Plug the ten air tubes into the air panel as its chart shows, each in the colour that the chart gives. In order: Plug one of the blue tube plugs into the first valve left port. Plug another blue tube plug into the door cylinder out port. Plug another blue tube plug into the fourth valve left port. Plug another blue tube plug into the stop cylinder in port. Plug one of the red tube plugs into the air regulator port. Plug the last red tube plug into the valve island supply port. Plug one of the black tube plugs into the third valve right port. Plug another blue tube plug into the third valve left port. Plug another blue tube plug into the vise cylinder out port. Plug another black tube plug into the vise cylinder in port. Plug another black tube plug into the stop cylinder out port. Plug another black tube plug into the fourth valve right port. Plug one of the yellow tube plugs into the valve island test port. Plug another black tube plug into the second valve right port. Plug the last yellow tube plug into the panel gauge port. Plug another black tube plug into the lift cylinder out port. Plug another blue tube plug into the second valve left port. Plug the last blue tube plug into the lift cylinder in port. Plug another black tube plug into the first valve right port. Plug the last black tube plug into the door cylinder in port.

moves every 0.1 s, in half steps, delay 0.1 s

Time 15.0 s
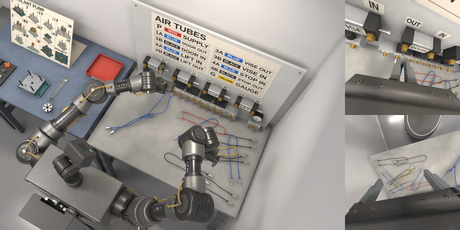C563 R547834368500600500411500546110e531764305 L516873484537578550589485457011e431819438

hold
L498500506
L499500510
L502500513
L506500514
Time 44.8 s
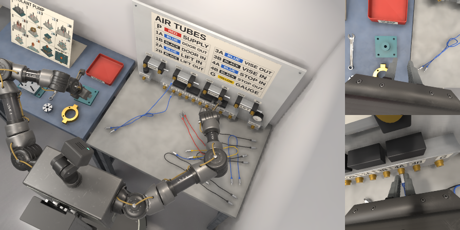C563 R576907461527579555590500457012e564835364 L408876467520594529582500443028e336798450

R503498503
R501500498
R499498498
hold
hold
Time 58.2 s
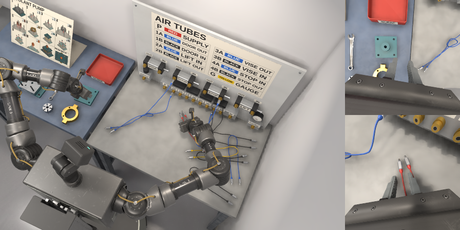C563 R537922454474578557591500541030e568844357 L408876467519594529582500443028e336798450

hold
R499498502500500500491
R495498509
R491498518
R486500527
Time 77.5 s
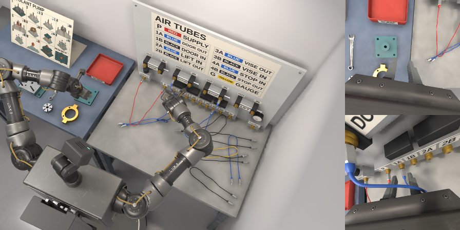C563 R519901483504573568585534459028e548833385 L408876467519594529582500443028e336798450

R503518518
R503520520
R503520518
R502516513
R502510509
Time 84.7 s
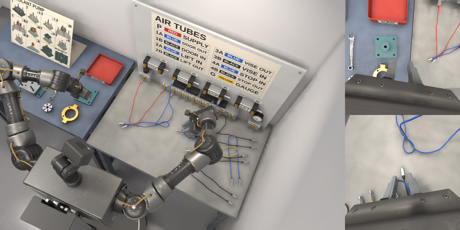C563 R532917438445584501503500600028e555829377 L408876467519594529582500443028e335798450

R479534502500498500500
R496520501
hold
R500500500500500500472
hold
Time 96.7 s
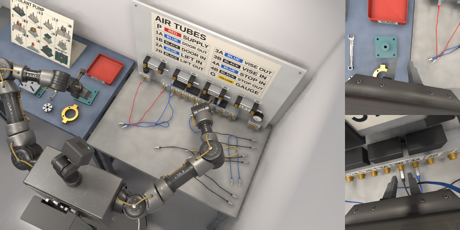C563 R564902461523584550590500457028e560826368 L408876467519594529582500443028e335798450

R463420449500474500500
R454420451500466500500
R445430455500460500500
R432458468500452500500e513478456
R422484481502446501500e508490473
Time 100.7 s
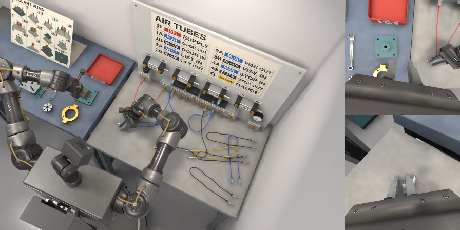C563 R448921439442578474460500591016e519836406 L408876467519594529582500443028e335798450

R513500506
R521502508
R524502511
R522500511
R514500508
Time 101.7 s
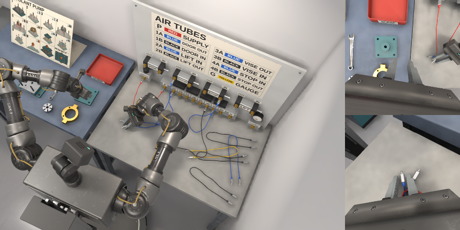C563 R454921442442578474459500591021e520836406 L408876467519594529582500443028e335798450

R498500499500500500479
hold
hold
hold
hold
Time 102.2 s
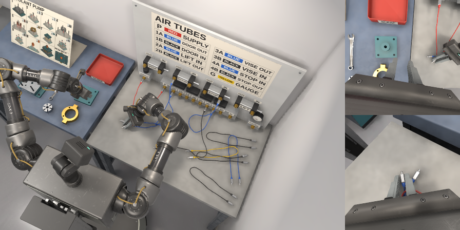C563 R453921442442578474459500591013e520836406 L408876467519594529582500443028e335798450

hold
hold
R503492497500504500500
R509486490500508500500
R526478474500518500500
R540474455500530500500
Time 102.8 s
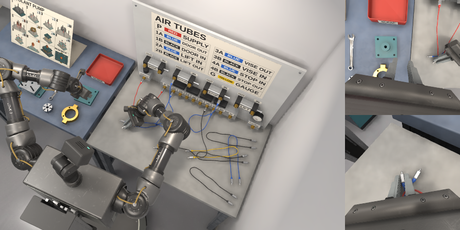C563 R455919440441578478466500594012e526835402 L408876467520594529582500443028e335798450

R556474437502544501500
R563476427499550502500
R571474435499554502500
R572470452500556500500e595492390
R575464485500558500500e572482402
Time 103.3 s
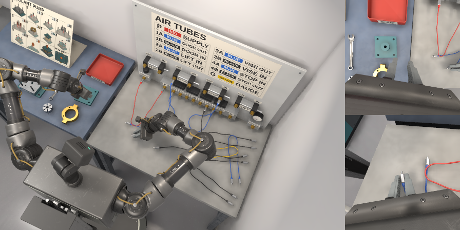C563 R472912425437578507511500599012e556834376 L408876467519594529582500443028e335798450

R578458512500558500500
R583454529498558499500
R586456534498560499500
R586456534500560500500
R586456534500560500500
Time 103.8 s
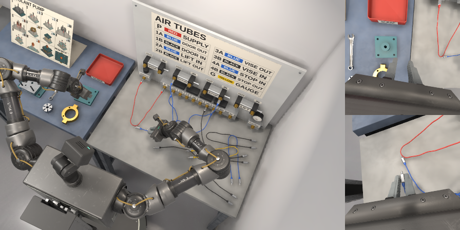C563 R494901431450578538560500580012e567829357 L408876467519594529582500443028e335798450

R584458533500560500500
R583460537501560498500e507472471
R587466538501562498500e501474482
R591476537501562498500e499478489
R592484535500560500500
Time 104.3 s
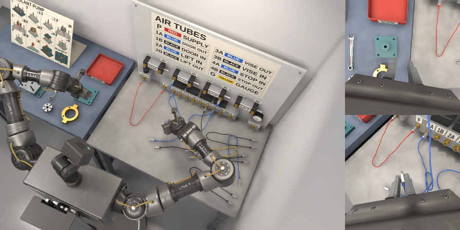C563 R517891440477578558593500537012e568824350 L408876467519594529582500443028e335798450

R594486536500560500500
R591488539501560498500
R588490540499560498500
R583504543499558498500
R574522545501554498500e476498553
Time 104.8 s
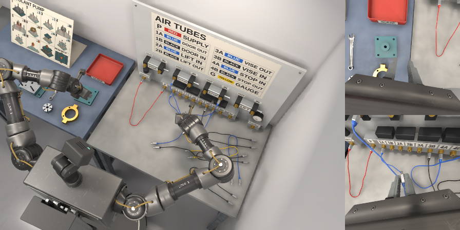C563 R541889450510578562599500484012e565821356 L408876467519594529582500443028e336798450

R563552550501544498500e473516565
R551570554500534500500
R537572552500524500500
R526560547501514498500
R515540534
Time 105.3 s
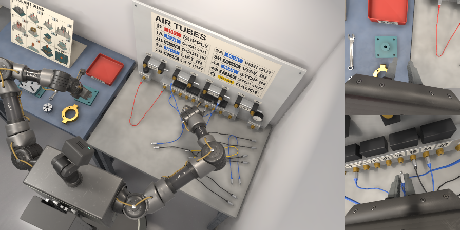C563 R553904463527578557590500456012e559828370 L408876467519594529582500443028e336798450

R508524521
R504512509
hold
hold
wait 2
R501500504
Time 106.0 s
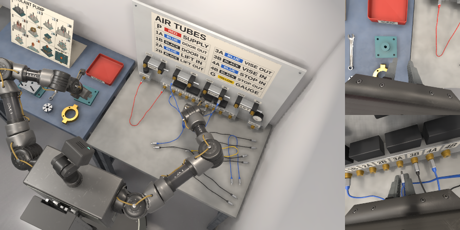C563 R555907466528577557590500456012e558831373 L408876467519594529582500443028e335798450

R504500509
R504500516
R505500518
R508500521
R511500520
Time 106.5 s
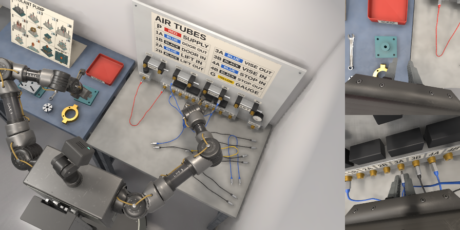C563 R556907469527578557590500456012e557831375 L408876467519594529582500443028e336798450

R511498520
R509500519
hold
hold
R501500502
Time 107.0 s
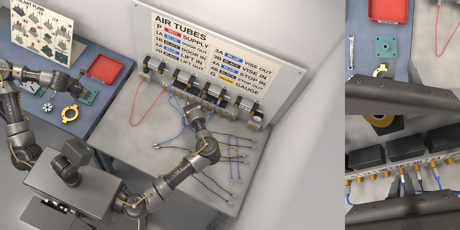C563 R557907471527578556590500456012e556832376 L408876467520594529582500443028e336798450

R497500495
hold
hold
hold
R497500497498500501516
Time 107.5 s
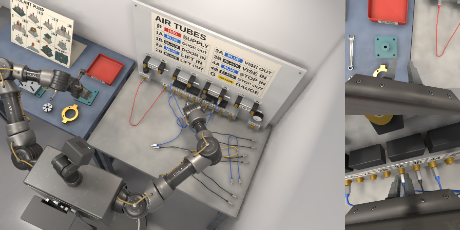C563 R557907471528577557590500456012e556832376 L408876467519594529582500443028e335798450

R497500495
hold
hold
R499496498
R494490492
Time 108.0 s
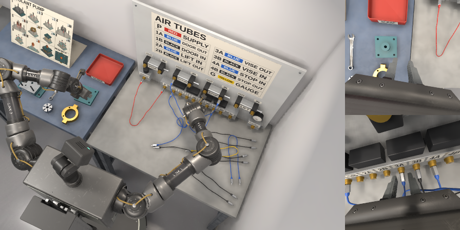C563 R557907470527578556590500456028e556831375 L408876467519594529582500443028e335798450

R488474478500498500500
R482458461500494500500e516464467
R475442449500484500500
R469428443500468500500
R465434442500456500500
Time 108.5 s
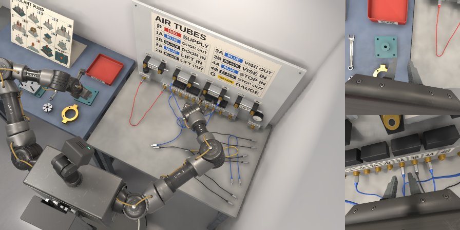C563 R552897461523578559593500464028e562823365 L408876467520594529582500443028e335798450

R460452445499446502500
R456480450498442501500
R454504457500438500500
R454522459500438500500
R455526460499438502500
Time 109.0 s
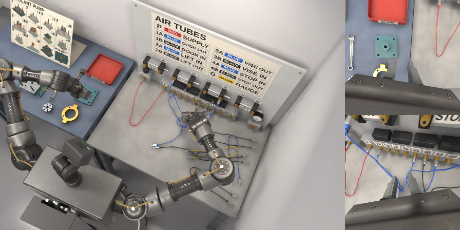C563 R541890448493578562599499512028e569824347 L408876467520594529582500443028e335798450

R455526460499438502500e509514478
R455528460500438500500
R454528459500438500500
R454528459498438501500
R457526460498438501500
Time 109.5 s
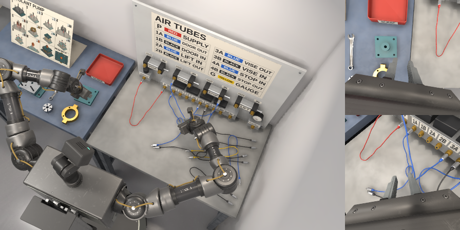C563 R529897438461578549578499563028e571828344 L408876467519594529582500443028e335798450

R455528460500438500500
R454528459500440500500
R454526459500440500500
R454526459500438500500e479488550
R457528460498440499500
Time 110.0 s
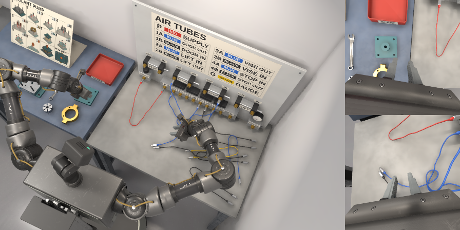C563 R517904427442578521533500594028e568828353 L408876467519594529582500443028e335798450

R459528463498442499500
R459526463500444500500
R466522467500452500500
R474516476500466500500
R485508487500480500500
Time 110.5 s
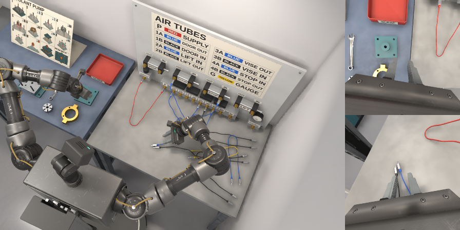C563 R507911418439579491485500599028e561825366 L408876467519594529582500443028e336798450

R493502494
hold
R500500500500500500500
R500500500
hold
R502506501498500499481
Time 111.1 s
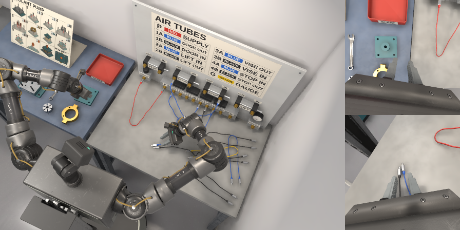C563 R506911417439579487479500598028e560825368 L408876467519594529582500443028e335798450

R505518504500502500500
R507532506500504500500
R508542507500506500500
R507540504
R504530501
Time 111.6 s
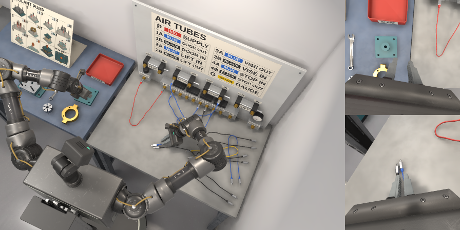C563 R507918418439578489482500598009e560830369 L408876467519594529582500443028e335798450

R499514502
hold
R500500500500500500521
hold
hold
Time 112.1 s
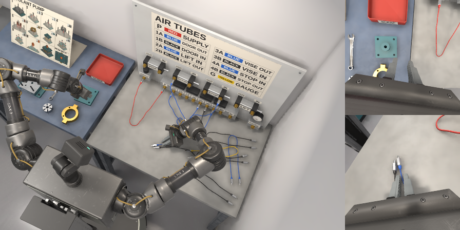C563 R508921418439579489482500598021e560831370 L408876467519594529582500443028e335798450

hold
R496500499500500500491
R488500499
R478500496
R469498493
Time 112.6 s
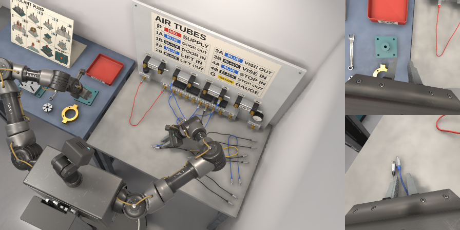C563 R506921418439578489482500598021e560832370 L408876467519594529582500443028e335798450

R465500492
R463500491
R467502492
R473502492
R483504493
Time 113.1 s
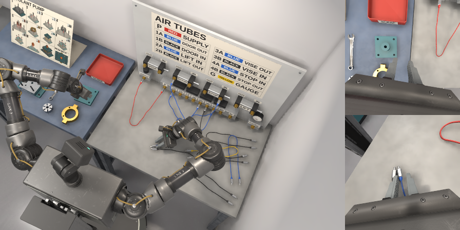C563 R498921416439579489482500598021e560833371 L408876467519594529582500443028e336798450

hold
hold
hold
hold
R494500498
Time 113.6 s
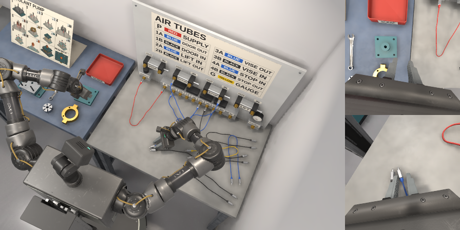C563 R496922415439578489482500598021e560833371 L408876467519594529582500443028e335798450

R488500499
R484500497
R484498497500500500479
hold
hold
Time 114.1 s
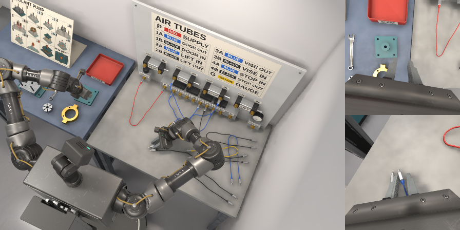C563 R493921415439578489482500598021e559833372 L408876467519594529582500443028e335798450

hold
hold
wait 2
R506492502
R516480503
R531458509500504500500e508466481
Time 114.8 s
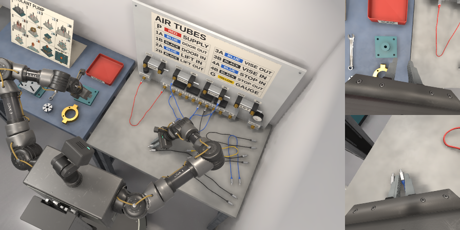C563 R494920415439579489482500598012e560832371 L408876467519594529582500443028e335798450

R541440516500508500500
R534432535498520499500
R516436551498534499500
R494442565496548499500
R477446572496558501500
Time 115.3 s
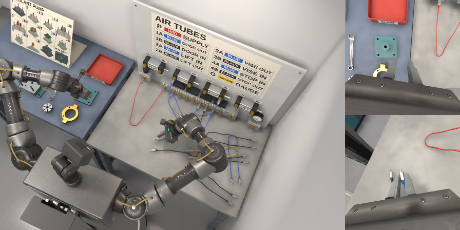C563 R501905424438579499501501600012e561825365 L408876467519594529582500443028e335798450

R470450575498562501500
R470452575498562501500
R467456576498562501500
R465460575498562501500e479484527
R462464574497562503500e467480540
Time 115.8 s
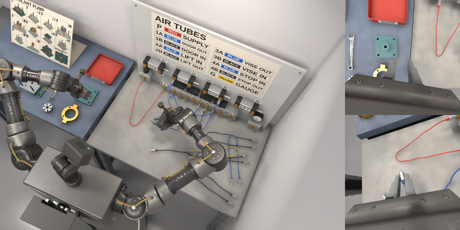C563 R493893443446579529553505585012e559823369 L408876467519594529582500443028e336798450

R459462577497562503500
R456462579499562502500
R459464577499560502500
R460464578499562504500
R464462579499562504500
